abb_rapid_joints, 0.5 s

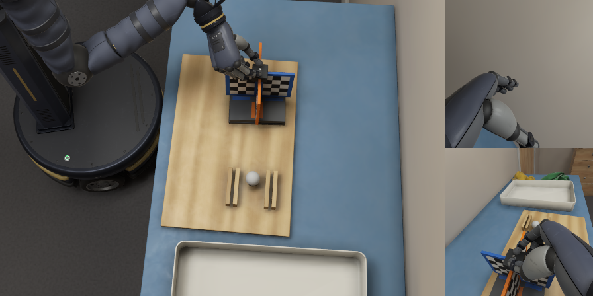R joints 7 13 -15 106 -37 -93 124, 525 -335 172, 65 -14 -75, -20 -98 1, 2, tips 18 34 124, 17 58 125, 6 43 75, -10 40 66, -21 39 60. L joints 0 15 -13 116 32 -19 80, 549 91 356, 46 -88 11, -89 -46 2, 96, tips 15 12 123, 21 -106 124, 4 -106 125, -13 -107 122, -28 -104 102. Torso joints 841. Camera 369 -984 1375, 4 36 -93, 99 -15 -2
T_ROB_R: MoveAbsJ [6.6,13.4,-14.7,106.3,-36.6,-92.8,124.1], vmax, fine, tool0;
T_ROB_R: g_MoveTo 1.6;
T_ROB_R: Set_thumb [18.4,34.3,124.4];
T_ROB_R: Set_index [17.1,58.4,125.1];
T_ROB_R: Set_middle [6.3,43.5,74.6];
T_ROB_R: Set_ring [-9.8,40.2,66.0];
T_ROB_R: Set_little [-20.8,38.8,59.8];
T_ROB_L: MoveAbsJ [0.5,14.8,-13.4,116.1,31.8,-19.0,79.9], vmax, fine, tool0;
T_ROB_L: g_MoveTo 96.0;
T_ROB_L: Set_thumb [15.0,12.0,123.1];
T_ROB_L: Set_index [21.1,-105.6,124.2];
T_ROB_L: Set_middle [4.0,-106.2,125.3];
T_ROB_L: Set_ring [-12.6,-106.9,121.5];
T_ROB_L: Set_little [-28.1,-104.4,102.2];
Set_torso [841.3];

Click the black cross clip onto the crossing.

T_ROB_R: MoveAbsJ [7.7,13.0,-14.3,107.3,-35.8,-95.3,121.3], vmax, fine, tool0;
T_ROB_R: g_MoveTo 36.4;
T_ROB_R: Set_thumb [9.0,7.3,123.3];
T_ROB_R: Set_index [11.7,88.5,124.1];
T_ROB_R: Set_middle [5.5,43.4,74.1];
T_ROB_R: Set_ring [-9.9,41.0,66.2];
T_ROB_R: Set_little [-21.2,38.9,59.9];
T_ROB_L: MoveAbsJ [0.7,14.6,-13.3,116.2,31.7,-19.4,79.9], vmax, fine, tool0;
Set_torso [839.9];
